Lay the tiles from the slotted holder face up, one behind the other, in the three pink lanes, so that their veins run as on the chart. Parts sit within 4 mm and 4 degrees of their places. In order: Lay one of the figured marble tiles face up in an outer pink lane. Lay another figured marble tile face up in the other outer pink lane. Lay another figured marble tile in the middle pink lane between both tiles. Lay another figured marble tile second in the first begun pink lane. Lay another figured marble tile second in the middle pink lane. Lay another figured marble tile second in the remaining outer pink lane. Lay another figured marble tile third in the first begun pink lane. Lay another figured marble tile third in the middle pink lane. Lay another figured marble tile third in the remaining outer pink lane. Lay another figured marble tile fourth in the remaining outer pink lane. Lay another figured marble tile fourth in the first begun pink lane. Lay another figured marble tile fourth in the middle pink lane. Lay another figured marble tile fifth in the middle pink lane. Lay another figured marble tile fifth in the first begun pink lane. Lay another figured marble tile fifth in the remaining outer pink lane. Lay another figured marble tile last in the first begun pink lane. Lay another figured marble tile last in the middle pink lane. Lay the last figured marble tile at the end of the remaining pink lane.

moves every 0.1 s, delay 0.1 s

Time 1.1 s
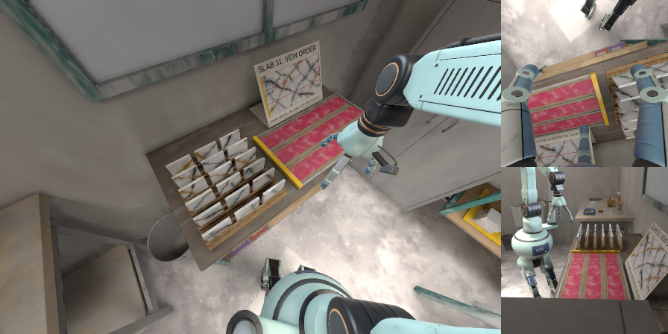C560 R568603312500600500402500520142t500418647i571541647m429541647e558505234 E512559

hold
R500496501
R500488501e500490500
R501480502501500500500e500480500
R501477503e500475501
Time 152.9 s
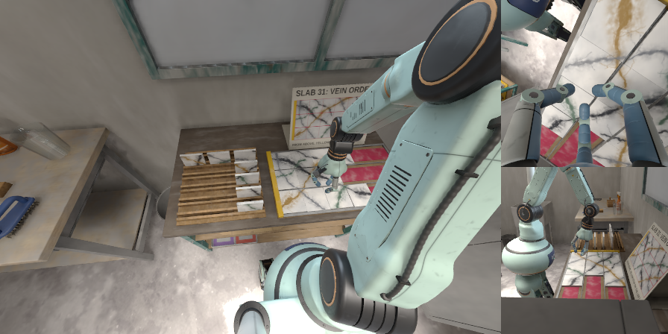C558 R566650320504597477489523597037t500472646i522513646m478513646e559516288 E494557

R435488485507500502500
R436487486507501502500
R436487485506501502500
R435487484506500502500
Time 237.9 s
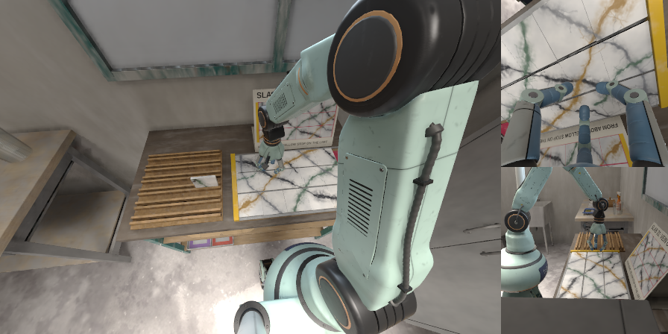C558 R514646340506600494441509580041t500472647i525514646m475514647e536520291 E494557

R438494491502516502500
R437493492502517502500
R435493492503517502500
R433493492503517502500
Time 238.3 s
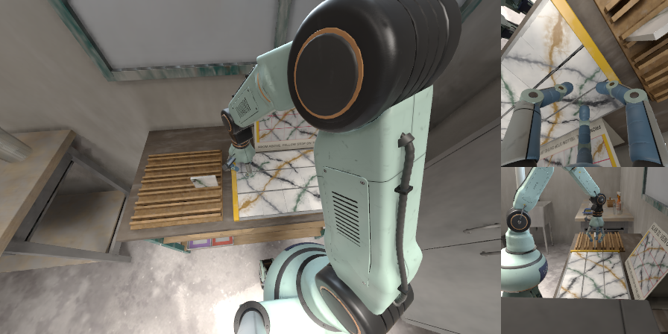C558 R486643336503600497463504593041t500472647i525514646m475514647e525522288 E494557

R433493491502516502500
R440495492502515502500
R450497493502513502500
R465500496501509502500
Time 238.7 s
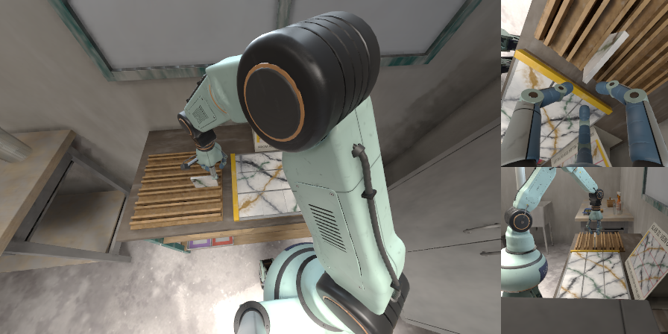C558 R463641333502600499482501598041t500472647i525514646m475514647e513527286 E494557

R479503498501505502500
R490503499
R496501499500501501500
R499500500
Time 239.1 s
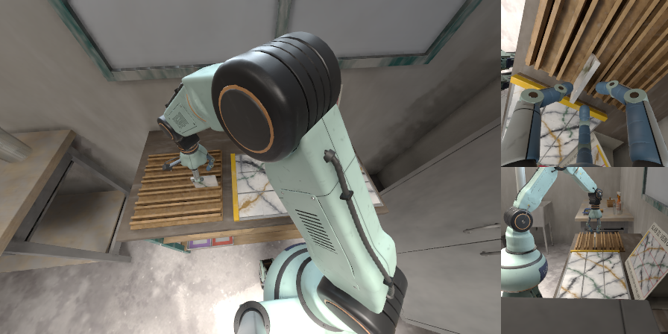C558 R455641331500600500489500599041t500472647i525514646m475514647e510529286 E494557

hold
hold
R500504500
R500510501
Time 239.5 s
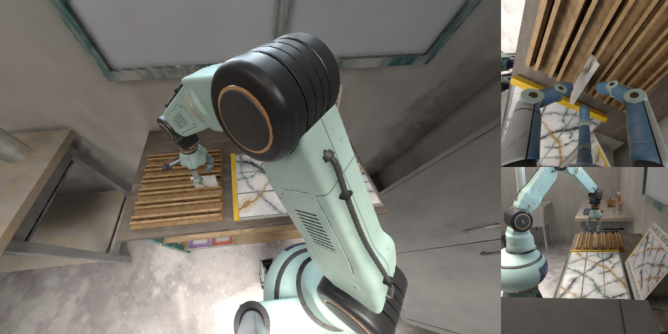C558 R455642332499600500489500599041t500472647i525514646m475514647e510529287 E494557

R501517501
R501522501t500502500m501499500
R501520500500499499500t500513500i490495501m511494500
R501513500
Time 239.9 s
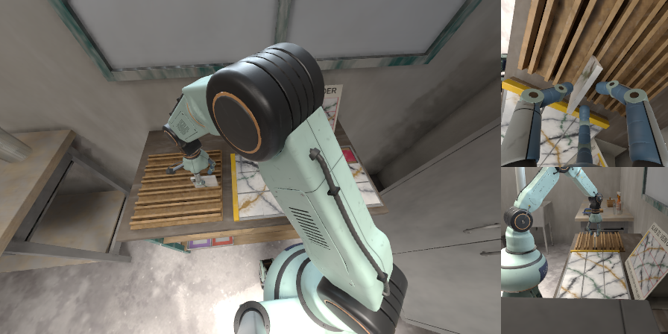C558 R455650332500600500489500599036t500475647i524513647m477513647e507533289 E494557

R501507499t500513500i489494500m511493500
R500502500t500506499i492495499m506497499
hold
Rt500500499i495497499m500499499
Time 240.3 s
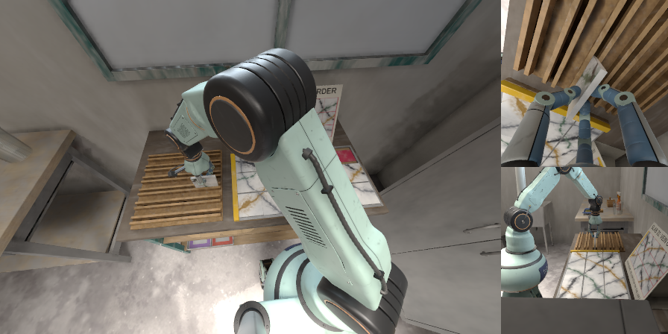C558 R455652332500600500489500599015t500485647i513508647m487509647e506533290 E494557

Rt500511495i489493493m512492493
Rt500519490i481488487m521487487
Rt500523487i478485482m525485482
R500497500t500523487i484486487m517486487
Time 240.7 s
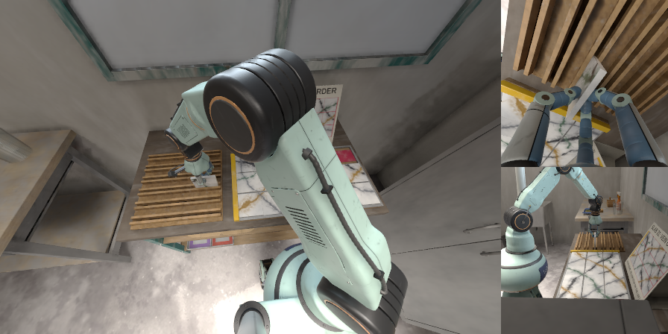C558 R455652332500600500489500599005t500486646i506507644m495507644e506533290 E494557

R500492500t500521488i485487488m514486489
R500481501i486487489m513487489
R500470501t500520489i487487490m512486490
R502459500i488486490
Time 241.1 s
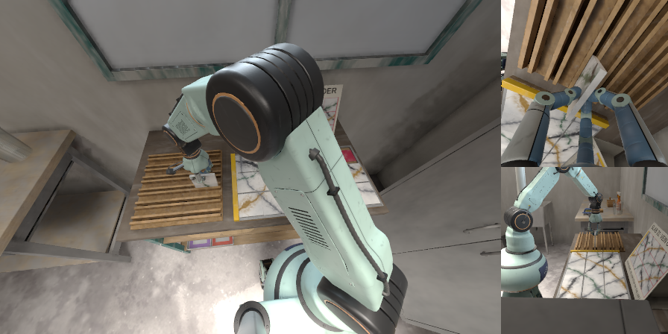C558 R455645332500600500489500599005t500486647i506507644m495507644e509530288 E494557

R505450500500499500500i489486490m511486490
R515454503500496500500t500520489i489487491m511486491
R527466507500493499500t500519490i486489489m514489489
R542481510500489497500
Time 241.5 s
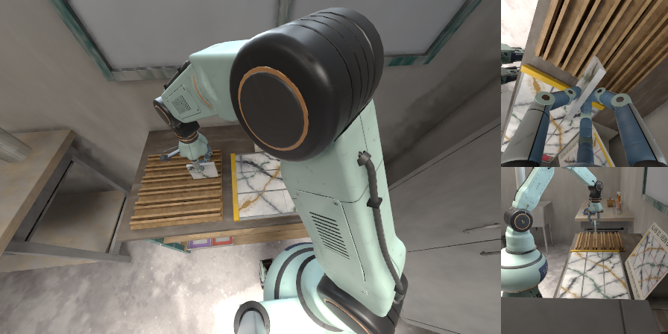C558 R462626334500600501483500598005t500486647i506506644m495506644e518522282 E494557

R553496512500486497500
R560503514499484497500t500518491i487489490
R563504516499483496500m513489490
R563504517500483496500i487490490
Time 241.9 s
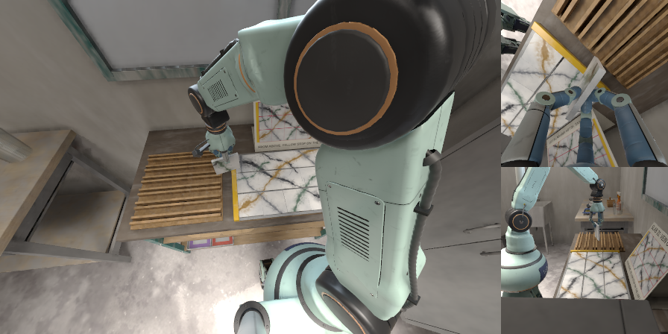C558 R491626341505600501457502590005t500486647i506507644m495507644e530517282 E494557

R562505517500483497500t500517491i488490491m512489491
R563505517499483496500
R565505517499483496500t500516491i489490491m511490491
R566505517499483496500i489491492
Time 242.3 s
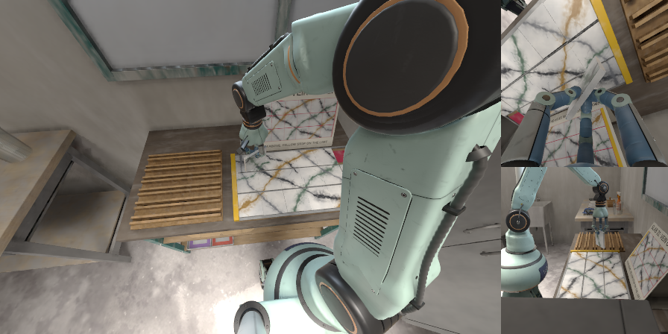C558 R515628347508600501438504578005t500486647i506507644m495507644e540515283 E494557

R565506517499483496500m511490492
R565506518499483496500t500516492
R565506517498483496500
R564506515498484496500
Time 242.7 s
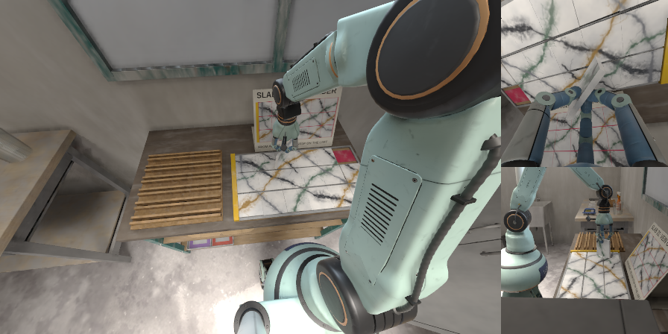C558 R544631355512599501420509560005t500486647i506507644m495507644e548515287 E494557

R563506514498484496500
R564507516498483495500i490491492
R564508518498483495500
R564509518498483496500t500515492m510490492
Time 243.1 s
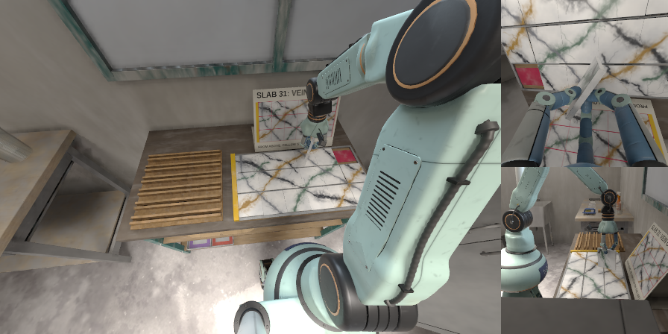C558 R575635363517598501408516535005t500486647i506507644m495507644e557519293 E494557

R563508517498483496500
R564506517498483496500i490491493
R564505516497484496500
R563506516497484496500
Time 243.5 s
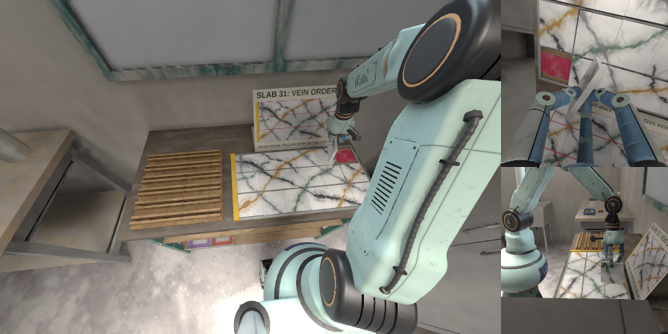C558 R603638370521598502403521510005t500486647i506507644m495507644e568525300 E494557

R559508516497484496500i490491492
R550510514498487496500
R539513510499490496500
R526513506499493497500
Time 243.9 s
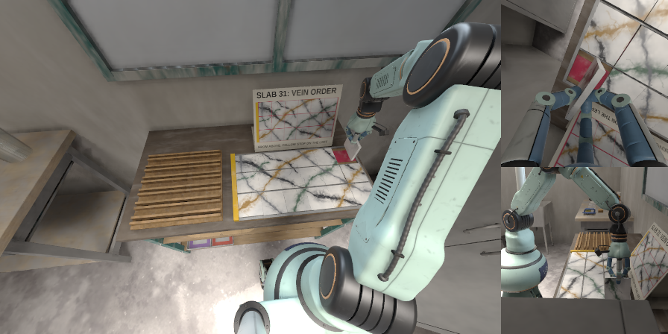C558 R622642375524597503403525492005t500486647i506507644m495507644e578533306 E494557

R512511503t500516492m511490492
R504507501500499499500
hold
hold
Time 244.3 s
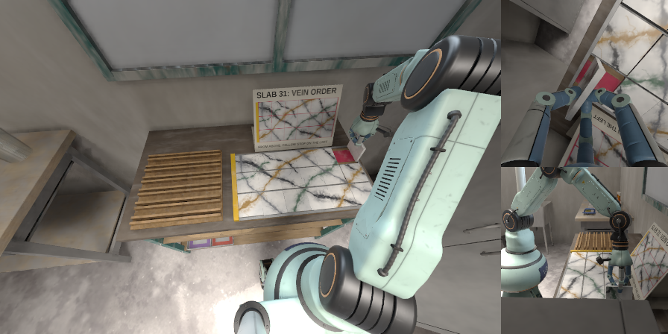C558 R625645376525597502404526489005t500486647i506507644m495507644e581536308 E494557

R500500501501500499500
R501503501505500495500
R500507500509501492500
R499508499508501494500t500515492m510490492
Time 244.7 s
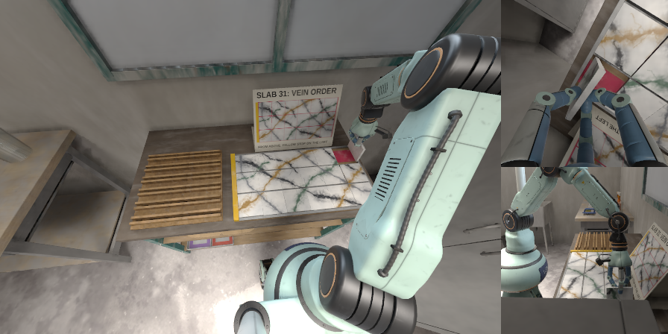C558 R626648376533594510406533492005t500486647i506507644m495507644e579534307 E494557

R500507498504500498500i490491493
R501505496
R501503496499500500500
R501503501495500499500
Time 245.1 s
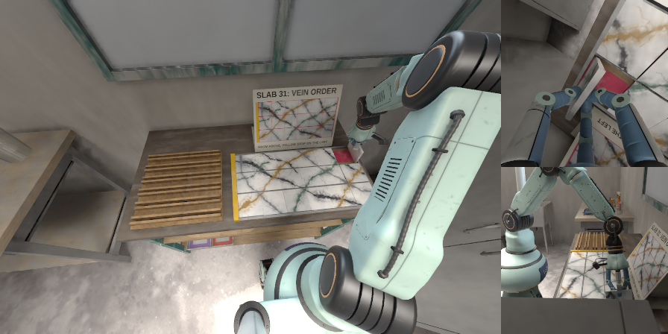C558 R626650375533594511406534492005t500486647i506507644m495507644e579534307 E494557

R500505505492500499500m510491492
R498505505495500496500t500506495i498496497m502495497
R495504501499500493500t500489499i514505502m485505502
R491504499501500489500t500480500i525511503m474511503
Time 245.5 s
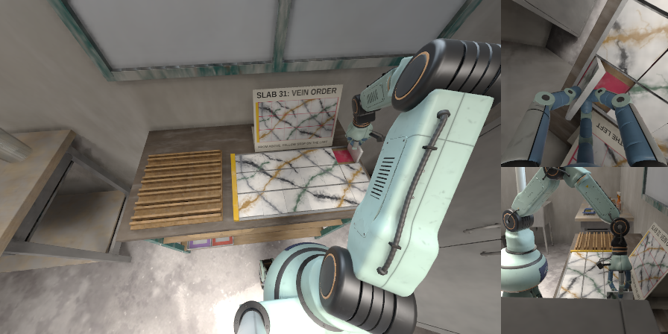C558 R625651376539592506408539490009t500484646i508507643m493507643e578537311 E494557

R489504499501500487500t500481500i527513503m472513503
R490503500t500485500i517509501m482509501
R492502500500500500500t500493500m493504500
R492503500499500503500m498501500
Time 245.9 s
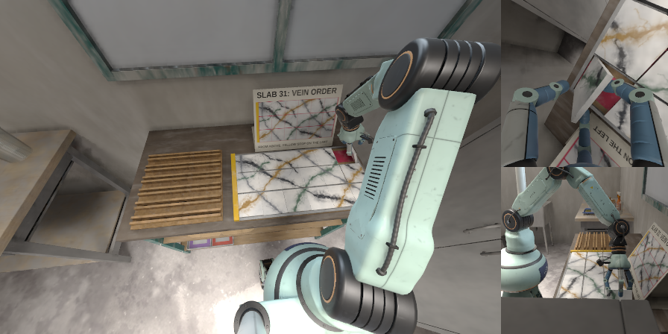C558 R621653376548588506413548491059t500463646i533519646m467519646e573537312 E494557

R490506499499500504500i501500500
R489510499499500505500
R491514500499500504500
R494516500i500499501
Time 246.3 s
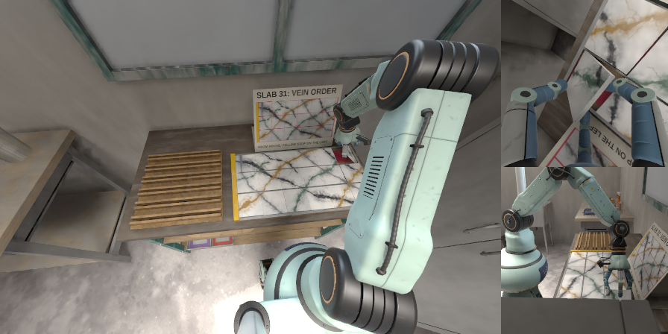C558 R617657376543590505410543490061t500462647i533520646m467520647e573539314 E494557

R496516499500500501500m500499500
R497514499
R497511500
R494507500
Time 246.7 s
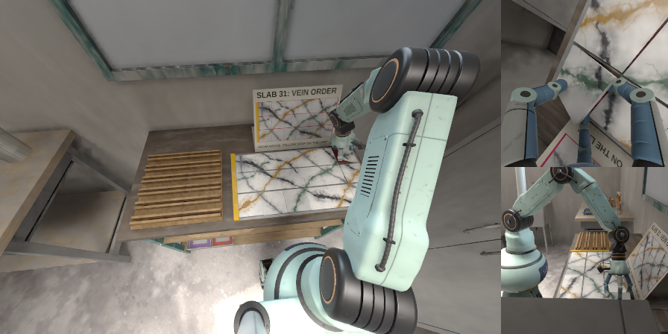C558 R615663376542591505410542490061t500462647i534520647m467519647e573542316 E494557

R492504499i499498499
R492502499
R493501499
R494500499
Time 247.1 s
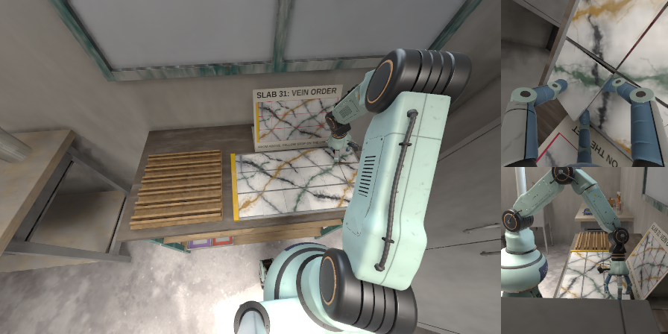C558 R612665375542591505410542490060t500462647i533519647m467519647e571542317 E494557

R494499499m501499500
R494499499
R495500499i500501500
R499500499
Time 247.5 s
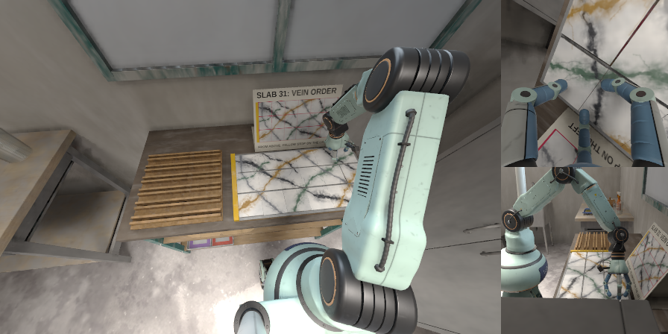C558 R609664375542591505410542490059t500462647i533518646m467519647e570542316 E494557

R504500500
R506500501
R506500501
R505500500
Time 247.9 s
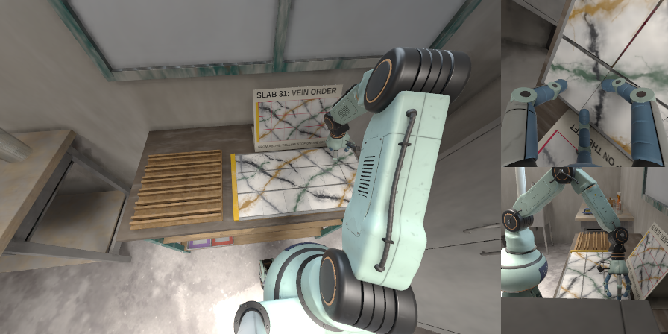C558 R612664375542591505410542490059t500462647i533519646m468518647e571542316 E494557

R504500500
hold
hold
hold
R497493500
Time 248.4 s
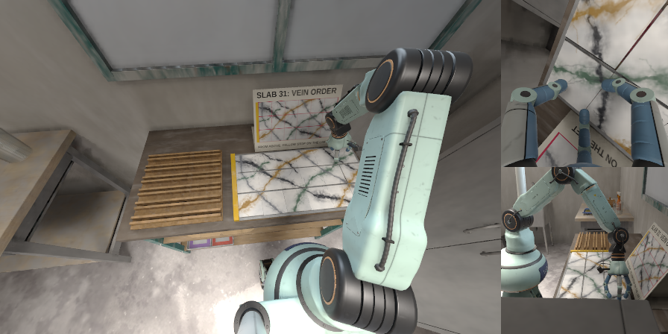C558 R612664375542591505410542490059t500462647i533519646m468518647e572542316 E494557

R494487499
R495488499
R498490499500500501500t500495500i505503500m495503500
R497484494499500503500
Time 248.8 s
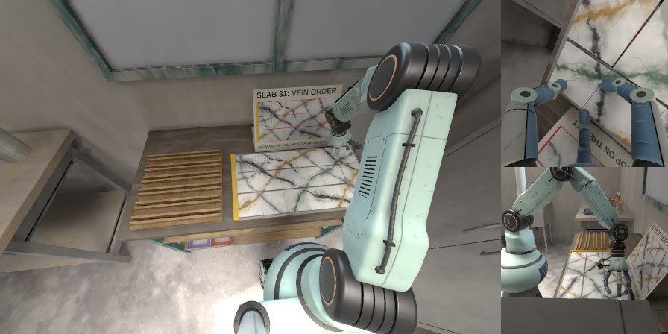C558 R611660375542591505410542490059t500462647i533519646m468518647e570539314 E494557

R495476487499500506500t500495500m495503500
R493468477499500510500t500487500i512507500m488507500
R491463469498500513500t500494500i505503500m495503500
R489460465498500516500t500485500i513507500m487508500
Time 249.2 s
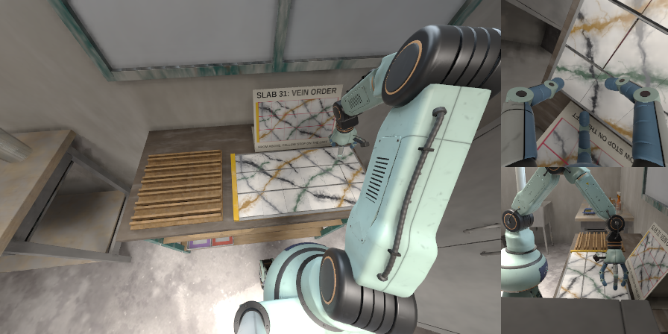C558 R608648367531595504406532489080t500452647i542524647m459524647e571527302 E494557

R488460465498500518500t500495500i504503500m495503500
R489462468498500517500t500485500i513508500m486508500
R491468473498500514500t500493500i505503500m495503500
R493478481498500510500t500485500i514508500m487508500
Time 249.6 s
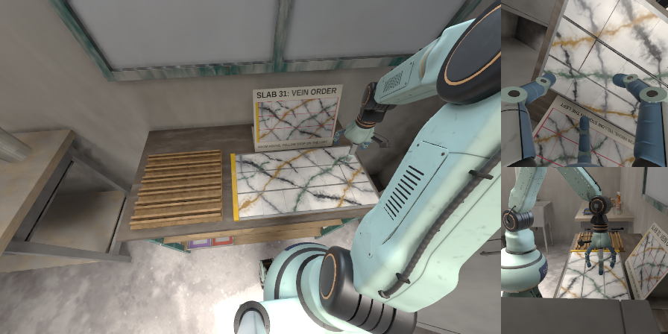C558 R602630351506600502401506489108t500437647i553531647m446531647e570516286 E494557

R496487488498500507500t500483500i518510500m483510500
R498494494t500486500m484509499
Rm491505499
Rt500494499
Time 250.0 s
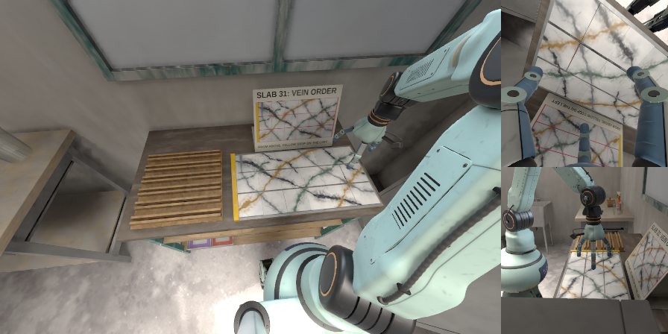C558 R600626348500600500401500489142t500421647i570541647m430540647e570514283 E494557

Rt500496500
Rt500498500
Rt500501500
hold
